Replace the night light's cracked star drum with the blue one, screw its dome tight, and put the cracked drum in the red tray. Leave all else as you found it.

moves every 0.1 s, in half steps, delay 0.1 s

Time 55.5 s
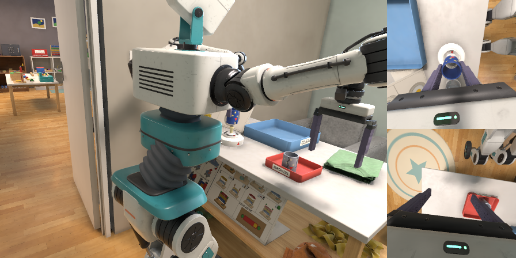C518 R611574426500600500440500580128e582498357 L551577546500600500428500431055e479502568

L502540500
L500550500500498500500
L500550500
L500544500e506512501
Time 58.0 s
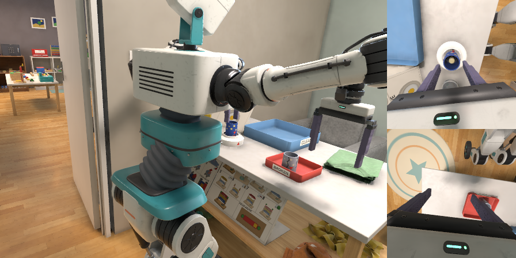C518 R611574426500600500440500580128e582498357 L550584548500600500436500423072e477504569

L445484572500414502500
L440494575500408500500e432490514
L438498575500406500500e432492510
L441498571500410502500e441498507
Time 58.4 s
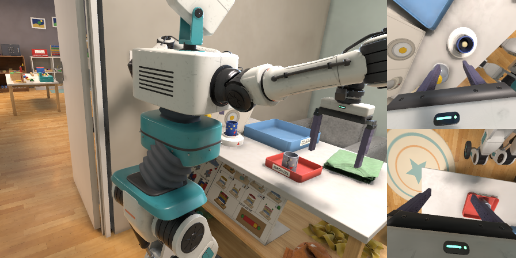C518 R611574426500600500440500580128e582498357 L537577564500600500499500400072e463501572

L445500568500418502500e449504506
L459500555502434500500e459502503
L471502535502458500500
L486500518500478502500
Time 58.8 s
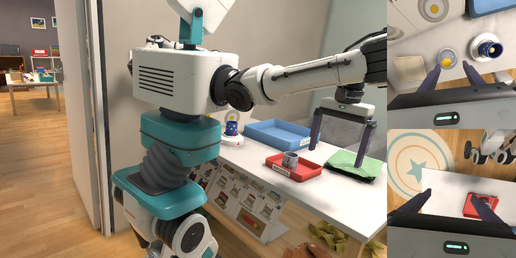C518 R611574426500600500440500580128e582498357 L526577578500600499553499415072e450501574

L495498509500490502500
hold
L500500500502500500500
hold
